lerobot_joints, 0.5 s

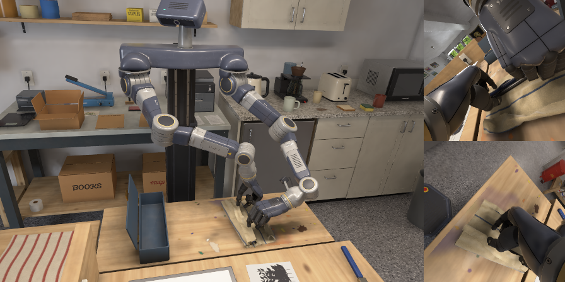R joints -24 71 -89 41 83 -65 -29, 434 185 39, 3 -41 -91, -6 91 -41, 9, tips 15 29 124, 15 65 126, 7 43 74, -10 40 66, -22 39 60. L joints 38 60 -84 33 131 -78 -108, 555 190 37, 2 -41 -91, -6 91 -41, 10, tips 15 -29 124, 15 -64 125, 6 -44 74, -10 -40 66, -21 -39 59. Torso joints 671. Base. Camera 1336 -169 777, -87 21 -44, 21 98 5
{"right_j1.pos": -24.1, "right_j2.pos": 71.3, "right_j3.pos": -88.7, "right_j4.pos": 41.2, "right_j5.pos": 82.7, "right_j6.pos": -65.2, "right_j7.pos": -29.3, "right_grip.pos": 10, "right_thumb_x.pos": 15.0, "right_thumb_y.pos": 29.3, "right_thumb_z.pos": 124.4, "right_index_x.pos": 15.3, "right_index_y.pos": 64.5, "right_index_z.pos": 125.7, "right_middle_x.pos": 6.7, "right_middle_y.pos": 43.1, "right_middle_z.pos": 74.3, "right_ring_x.pos": -9.9, "right_ring_y.pos": 40.3, "right_ring_z.pos": 66.0, "right_little_x.pos": -21.5, "right_little_y.pos": 39.1, "right_little_z.pos": 59.5, "left_j1.pos": 38.0, "left_j2.pos": 60.3, "left_j3.pos": -84.3, "left_j4.pos": 33.4, "left_j5.pos": 131.5, "left_j6.pos": -78.3, "left_j7.pos": -108.2, "left_grip.pos": 11, "left_thumb_x.pos": 14.9, "left_thumb_y.pos": -28.8, "left_thumb_z.pos": 124.2, "left_index_x.pos": 15.3, "left_index_y.pos": -64.5, "left_index_z.pos": 125.2, "left_middle_x.pos": 6.3, "left_middle_y.pos": -43.8, "left_middle_z.pos": 73.8, "left_ring_x.pos": -9.7, "left_ring_y.pos": -40.0, "left_ring_z.pos": 65.8, "left_little_x.pos": -21.2, "left_little_y.pos": -39.1, "left_little_z.pos": 59.3, "t1.pos": 670.5, "forward.pos": 0.0, "left.pos": 0.0, "turn_left.pos": 0.0}

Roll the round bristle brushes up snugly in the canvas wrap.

{"right_j1.pos": -7.6, "right_j2.pos": 68.9, "right_j3.pos": -88.3, "right_j4.pos": 59.9, "right_j5.pos": 83.6, "right_j6.pos": -57.4, "right_j7.pos": -29.9, "right_grip.pos": 11, "right_thumb_x.pos": 15.0, "right_thumb_y.pos": 28.3, "right_thumb_z.pos": 124.4, "right_index_x.pos": 14.8, "right_index_y.pos": 65.0, "right_index_z.pos": 126.0, "right_middle_x.pos": 6.7, "right_middle_y.pos": 43.1, "right_middle_z.pos": 74.5, "right_ring_x.pos": -10.0, "right_ring_y.pos": 40.8, "right_ring_z.pos": 65.3, "right_little_x.pos": -20.9, "right_little_y.pos": 39.2, "right_little_z.pos": 58.8, "left_j1.pos": 38.8, "left_j2.pos": 67.6, "left_j3.pos": -91.9, "left_j4.pos": 48.3, "left_j5.pos": 124.2, "left_j6.pos": -67.7, "left_j7.pos": -91.6, "left_grip.pos": 11, "left_thumb_x.pos": 14.8, "left_thumb_y.pos": -28.1, "left_thumb_z.pos": 123.7, "left_index_x.pos": 14.8, "left_index_y.pos": -64.8, "left_index_z.pos": 125.2, "left_middle_x.pos": 6.3, "left_middle_y.pos": -43.9, "left_middle_z.pos": 73.7, "left_ring_x.pos": -10.3, "left_ring_y.pos": -40.0, "left_ring_z.pos": 65.3, "left_little_x.pos": -20.5, "left_little_y.pos": -39.0, "left_little_z.pos": 59.1, "t1.pos": 671.0, "forward.pos": 0.0, "left.pos": -0.1, "turn_left.pos": 0.0}
